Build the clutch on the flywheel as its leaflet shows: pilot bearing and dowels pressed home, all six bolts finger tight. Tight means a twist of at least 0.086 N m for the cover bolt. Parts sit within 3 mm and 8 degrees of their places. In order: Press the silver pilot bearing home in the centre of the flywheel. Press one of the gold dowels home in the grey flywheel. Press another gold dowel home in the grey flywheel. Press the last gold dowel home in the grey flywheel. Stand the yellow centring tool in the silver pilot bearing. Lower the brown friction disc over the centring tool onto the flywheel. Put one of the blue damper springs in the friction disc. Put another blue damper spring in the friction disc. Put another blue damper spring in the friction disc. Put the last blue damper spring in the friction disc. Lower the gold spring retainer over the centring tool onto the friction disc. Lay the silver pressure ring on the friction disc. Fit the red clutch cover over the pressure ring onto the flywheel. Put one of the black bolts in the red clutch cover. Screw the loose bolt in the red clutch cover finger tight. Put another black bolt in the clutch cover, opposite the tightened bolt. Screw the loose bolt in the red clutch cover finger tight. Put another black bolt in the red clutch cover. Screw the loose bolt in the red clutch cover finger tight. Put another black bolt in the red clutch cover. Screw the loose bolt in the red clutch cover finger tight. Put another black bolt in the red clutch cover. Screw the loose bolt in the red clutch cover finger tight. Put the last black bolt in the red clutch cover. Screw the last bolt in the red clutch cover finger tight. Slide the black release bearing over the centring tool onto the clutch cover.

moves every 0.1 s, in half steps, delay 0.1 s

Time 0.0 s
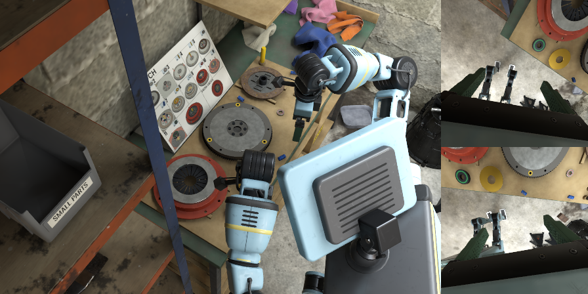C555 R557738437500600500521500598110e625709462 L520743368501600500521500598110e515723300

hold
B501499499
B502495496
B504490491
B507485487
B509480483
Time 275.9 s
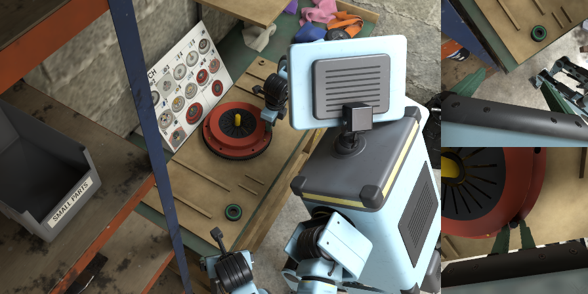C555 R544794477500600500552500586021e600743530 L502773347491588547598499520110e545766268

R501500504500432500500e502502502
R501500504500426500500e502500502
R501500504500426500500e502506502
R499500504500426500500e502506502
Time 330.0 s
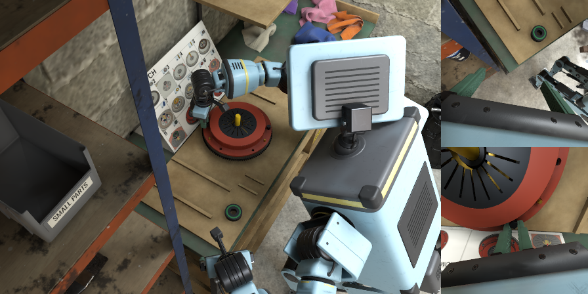C555 R483794481500600500468500405014e560743492 L502773347491588547598499520110e545766269

R500500502500538500500e500492500
R500500500500514500515
R500500500500500500507
hold
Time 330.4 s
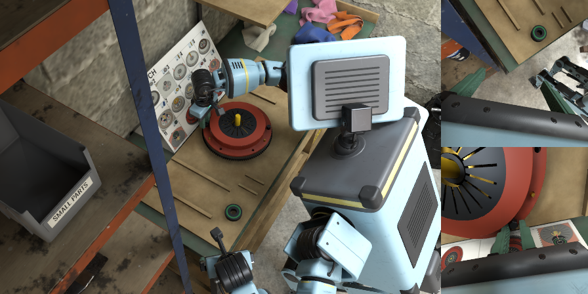C555 R484794481500600500447500415027e560742492 L502773347491588547598499520110e545766269

R500500500500500500500
R500500500500496500500
R500500498500470500500
R500500498500444500500
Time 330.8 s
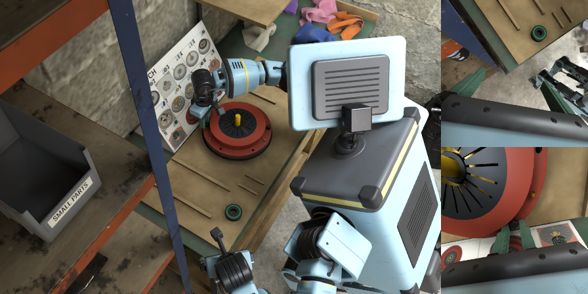C555 R484794481500600500450500413021e560742492 L502773347491588547598499520110e545766269

R499500496500430500500
R499500496500426500500
R499500496500426500500
R499500496500428500500
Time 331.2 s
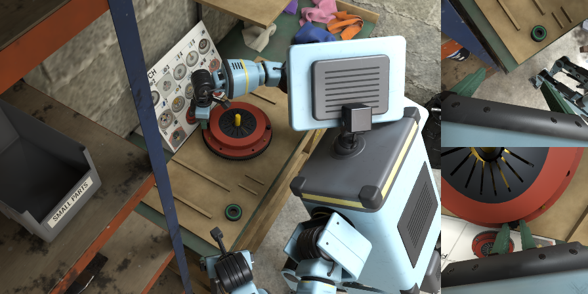C555 R483794480500600500500500400021e560743492 L502773347491588547598499520110e545766269

R501500496500430500500
R501500496500438500500
R502500498500464500500
R500500500500488500500
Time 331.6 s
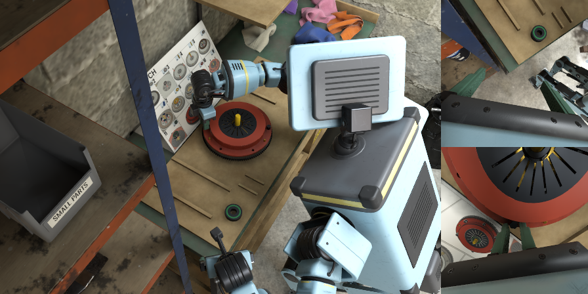C555 R483794480500600500545500411021e560743492 L502773347491588547598499520110e545766269

R500500500500498500500
R500500500
R500500500500500500479
hold
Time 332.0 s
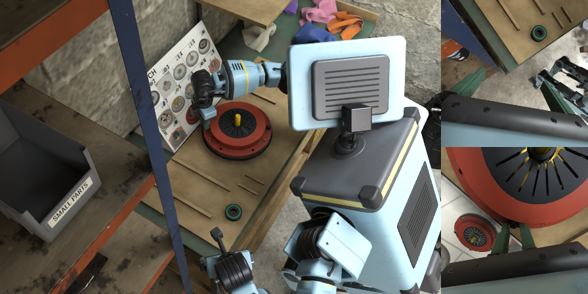C555 R483794479500600500547500412021e560743492 L502773347491588547598499520110e545766269

hold
hold
R500500500500506500500
R498500502500530500500
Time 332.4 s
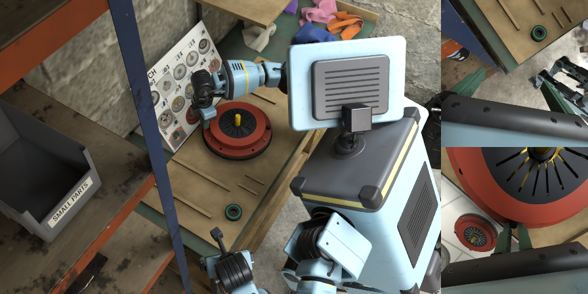C555 R483794480500600500547500412014e560744492 L502773347491588547598499520110e545766269

R499500504500556500500
R499500504500570500500
R499500504500574500500
R501500504500574500500
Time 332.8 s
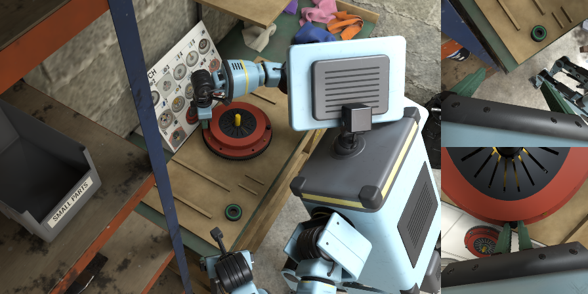C555 R483794480500600500507500400014e559743492 L502773347491588547598499520110e545766269

R501500504500574500500
R503500504500570500500
R503500504500560500500
R502500502500536500500
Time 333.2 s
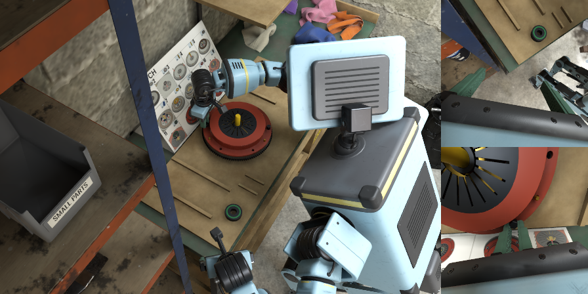C555 R483794481500600500456500410014e560743493 L502773347491588547598499520110e545766269

R502500500500512500514
R502500500500502500507
hold
hold
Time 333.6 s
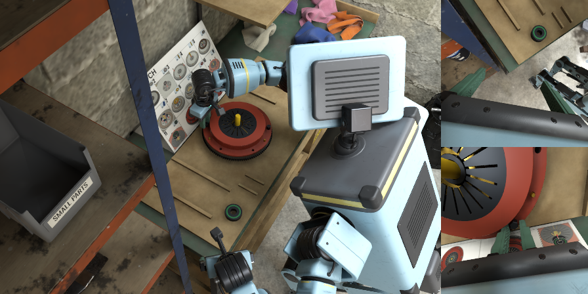C555 R484794481500600500447500415021e560743493 L502773347491588547598499520110e545766269

R498500500500494500500
R498500498500470500500
R499500496500444500500
R499500496500430500500
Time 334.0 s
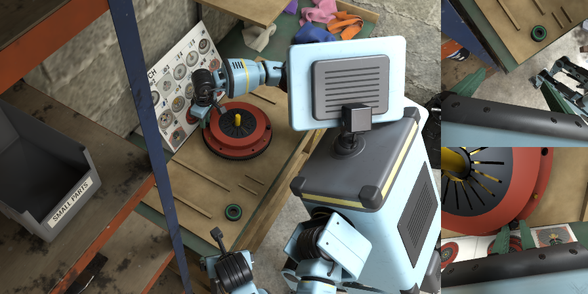C555 R484794481500600500460500408021e560743493 L502773347491588547598499520110e545766269

R499500496500426500500
R499500496500426500500
R501500496500426500500
R501500496500430500500
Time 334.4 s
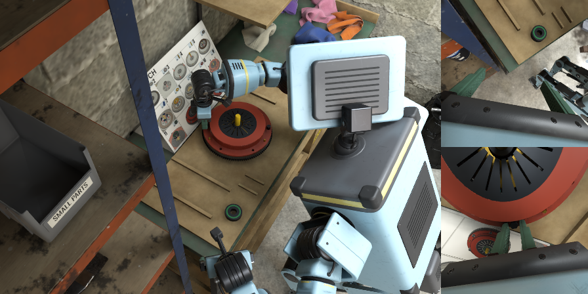C555 R483794480500600500513500401021e560744492 L502773347491588547598499520110e545766269

R501500496500438500500
R500500498500464500500
R500500498
R500500500500498500500
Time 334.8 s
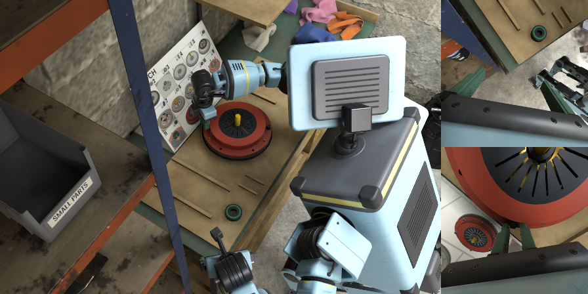C555 R483794480500600500547500412021e560744492 L502773347491588547598499520110e545766269

R500500500500500500479
hold
hold
hold
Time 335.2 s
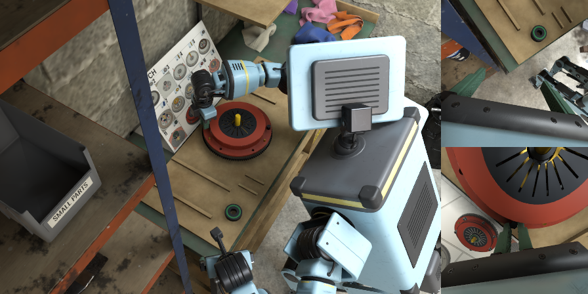C555 R483794480500600500547500412014e560744492 L502773347491588547598499520110e545766269

R500500500500504500500
R500500500500528500500
R498500502500556500500e500492498
R498500502500570500500e499490496
R499500504500574500500
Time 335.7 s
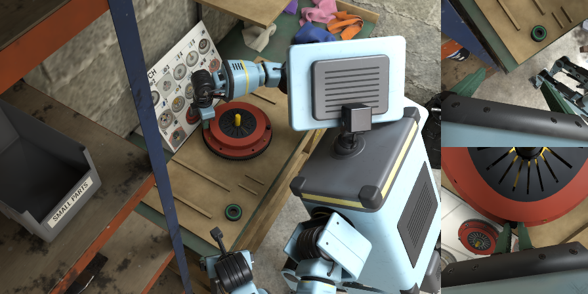C555 R483794480500600500528500404014e560743492 L502773347491588547598499520110e545767269

R501500504500574500500
R501500504500574500500
R501500504500570500500
R502500502500560500500
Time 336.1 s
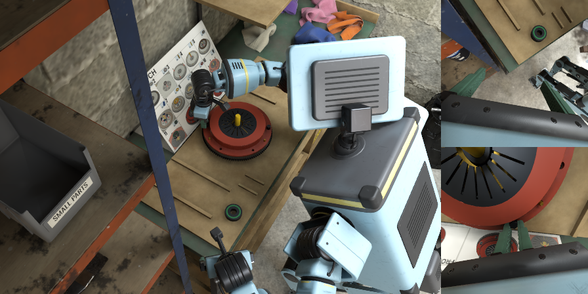C555 R483794481500600500474500403014e560742492 L502773347491588547598499520110e545767269

R502500502500538500500
hold
hold
hold
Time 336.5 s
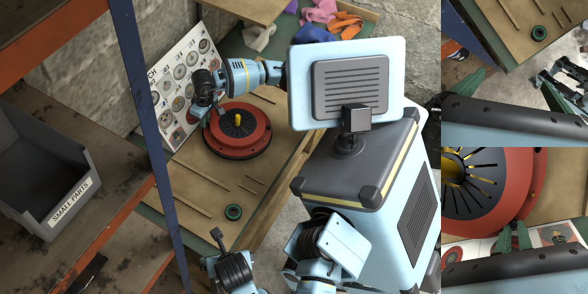C555 R484794481500600500447500415014e560742493 L502773347491588547598499520110e545767269

R500500500500500500515
R500500500500500500507
hold
hold
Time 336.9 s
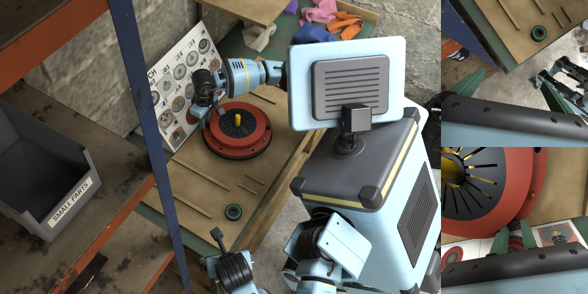C555 R484794481500600500447500415021e560742493 L502773347491588547598499520110e545767269

R500500498500484500500
R499498496500456500500
R499498496500434500500
R499500496500426500500
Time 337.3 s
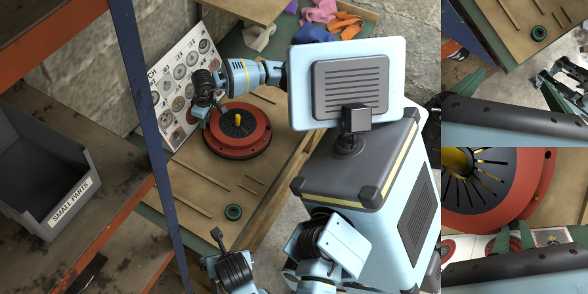C555 R484794481500600500466500406021e560742493 L502773347491588547598499520110e545767269

R499502496500426500500
R499502496500426500500
R501500496500428500500
R502500498500434500500
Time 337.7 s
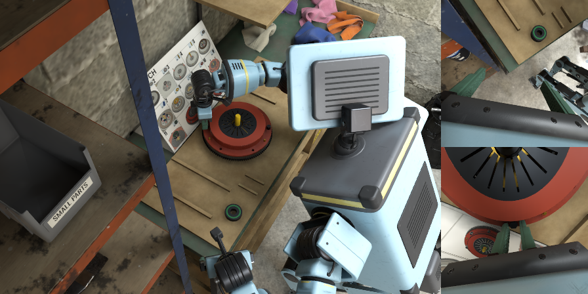C555 R483794480500600500520500402021e560743492 L502773347491588547598499520110e545767269

R502500500500452500500
R500500500500476500500
hold
hold
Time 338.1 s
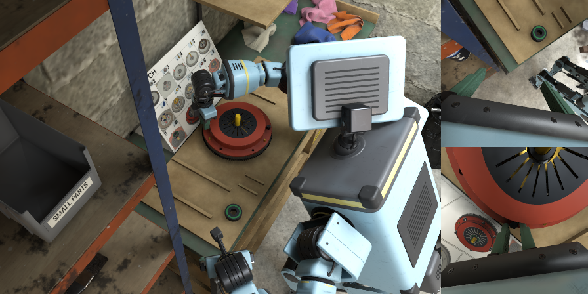C555 R483794480500600500547500412021e560744493 L502773347491588547598499520110e545767269

hold
R500500500500500500479
hold
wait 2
R500500502500516500500
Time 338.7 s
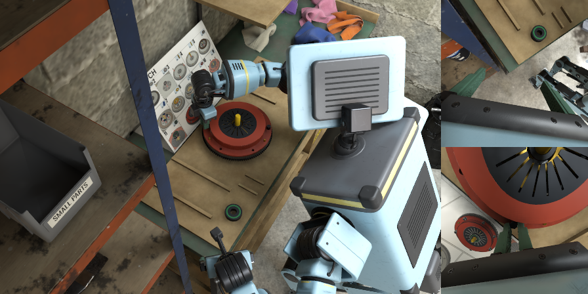C555 R483794480500600500547500412014e560744492 L502773347491588547598499520110e545767269

R500498502500544500500
R499498504500564500500
R499500504500572500500
R501500506500576500500
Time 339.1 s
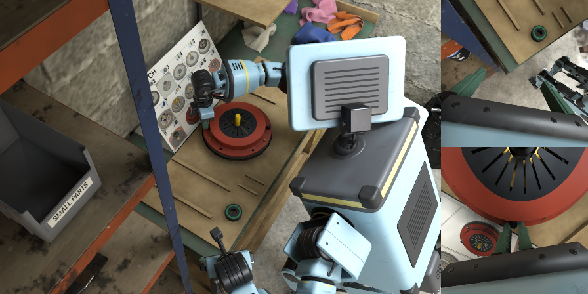C555 R483794480500600500522500402014e560743492 L502773347491588547598499520110e545767269

R501500506500574498500
R501500506500572498500
R503498504500568500500
R501498504500550500500
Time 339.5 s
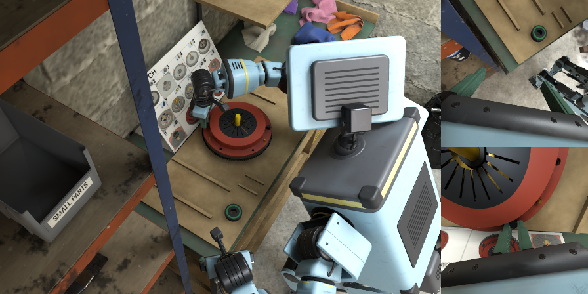C555 R483794481500600499468499405014e560743492 L502773347491588547598499520110e545767269

R500498502500524500500
R500498502500506500514
R500498502500500500507
hold
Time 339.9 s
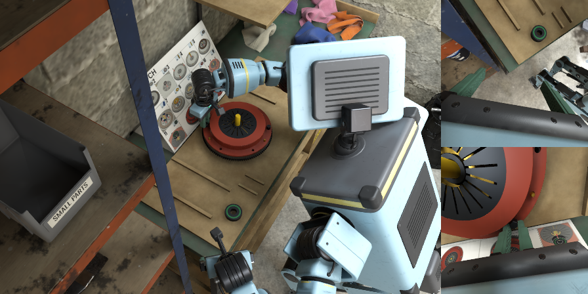C555 R484794482500600499447499415022e560743493 L502773347491588547598499520110e545767269

hold
hold
hold
R500502498500484500500
R499502496500456500500
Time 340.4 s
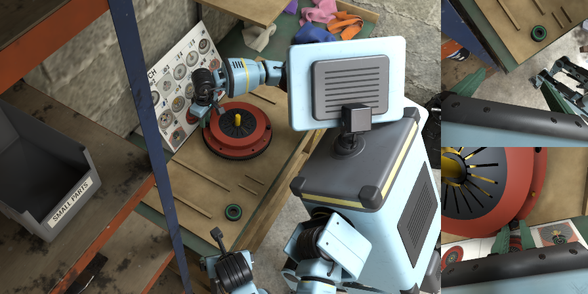C555 R484794482500600499447499415021e560743493 L502773347491588547598499520110e545767269

R497500495502434500500
R497500496502428500500
R499500496500426500500
R502500498500426500500
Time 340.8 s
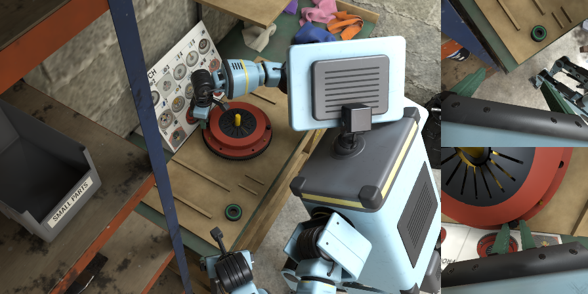C555 R483794481500600500486500401021e559743492 L502773347491588547598499520110e545767269

R501500496500428500500
R501500496500434500500
R501500496500450500500
R502500500500476500500
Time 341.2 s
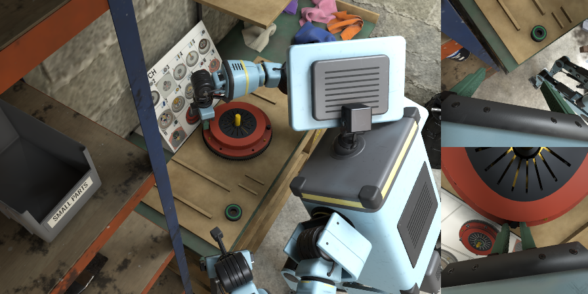C555 R483794480500600500537500407021e560744492 L502773347491588547598499520110e545767269

hold
hold
R500500498500500500479
hold
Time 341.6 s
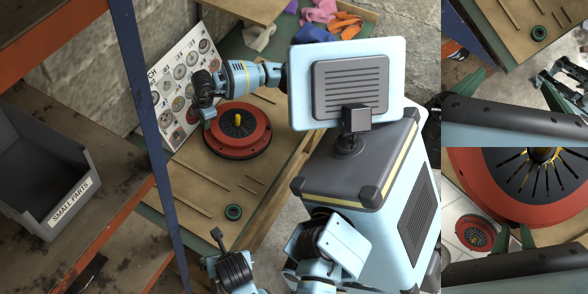C555 R484794480500600500547500412021e560744493 L502773347491588547598499520110e545767269

hold
hold
R500500500500506500500
R498500502500530500500e502490498
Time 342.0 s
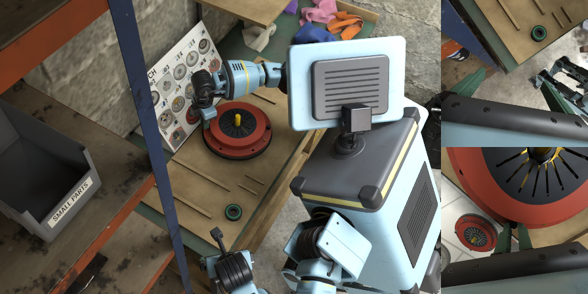C555 R483794480500600500547500412014e560744492 L502773347491588547598499520110e545767269

R498500502498556500500
R498500502500570500500
R499500504500574500500
R499500504500574500500
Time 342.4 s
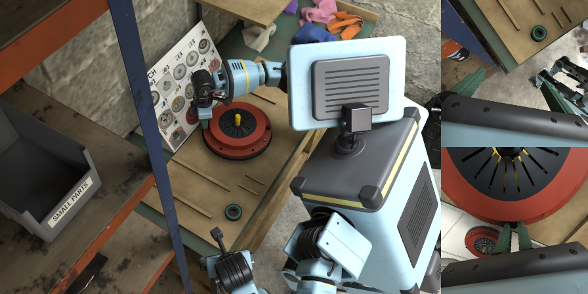C555 R483794480500600500508500400014e560743492 L502773347491588547598499520110e545766269

R501500504500574500500
R501500504500568500500
R501498504500560500500
R500498502500538500500
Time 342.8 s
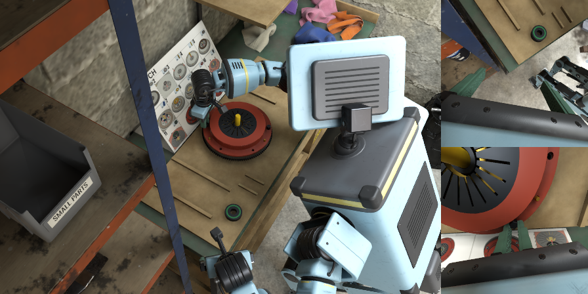C555 R484794481500600500457500410014e560742492 L502773347491588547598499520110e545766269

R500498500500514500514
R500498500500502500507
hold
hold
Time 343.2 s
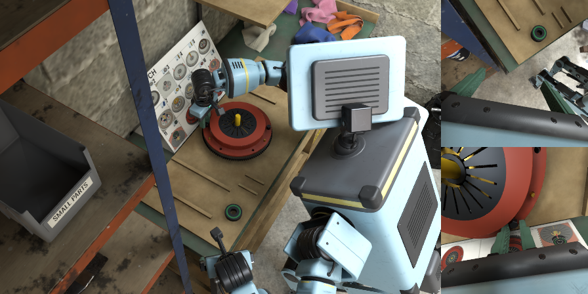C555 R484794481500600500447500415021e560742492 L502773347491588547598499520110e545766269

R500502500500494500500
R498502498500470500500
R497500496500444500500
R499500496500430500500
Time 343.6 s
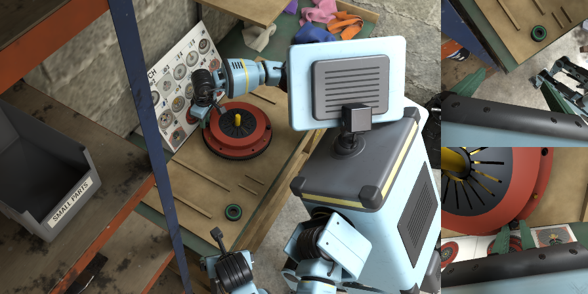C555 R483794481500600500460500408021e560742492 L502773347491588547598499520110e545766269

R501500496500426500500
R501500496500426500500
R501500496500426500500
R501500496500432500500
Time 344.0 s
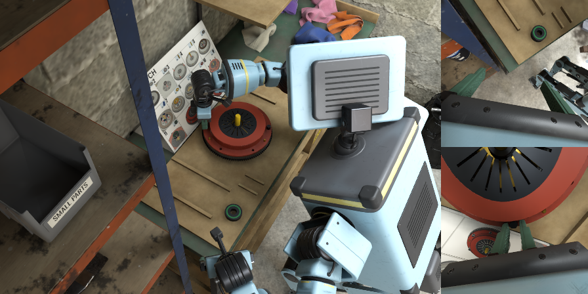C555 R483794480500600500513500401021e560743492 L502773347491588547598499520110e545766269

R502500498500440500500
R500500498500462500500
hold
hold
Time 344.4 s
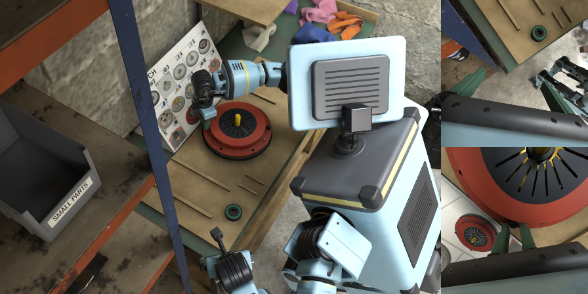C555 R483794479500600500547500412021e560743492 L502773347491588547598499520110e545766269

hold
R500500500500500500479
hold
hold
hold
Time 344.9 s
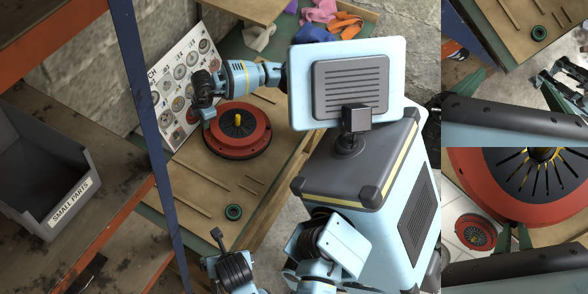C555 R483794479500600500547500412014e560743492 L502773347491588547598499520110e545766269

R500500500500516500500
R500500502500544500500
R499500504500564500500
R499500504500574500500
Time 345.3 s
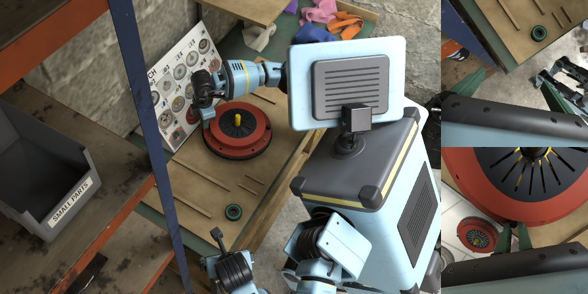C555 R483794480500600500534500406014e560743492 L502773347491588547598499520110e545766269

R501500504500576500500
R501500504500576500500
R503500504500572500500
R503500504500566500500
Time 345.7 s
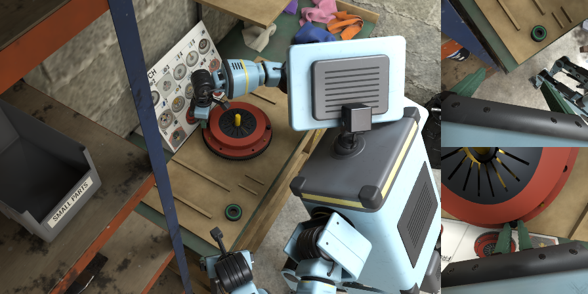C555 R483794481500600500480500402014e560743492 L502773347491588547598499520110e545766269

R502500502500550500500
R502500500500524500500
hold
hold
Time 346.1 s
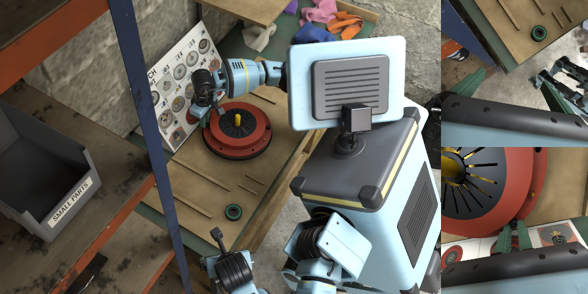C555 R484794481500600500447500415014e560743493 L502773347491588547598499520110e545766269

R502500500500498500514
R502500500500498500507
hold
hold
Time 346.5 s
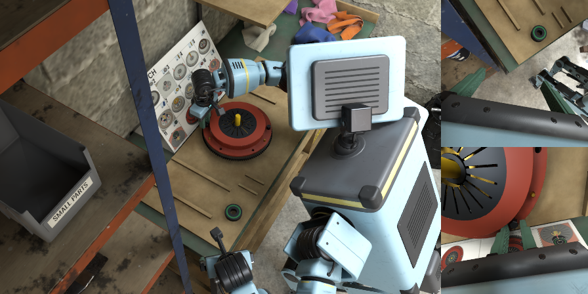C555 R484794481500600500447500415021e560743493 L502773347491588547598499520110e545766269

R498500500500496500500
R498500498500472500500
R499500496500444498500
R499500496500430498500
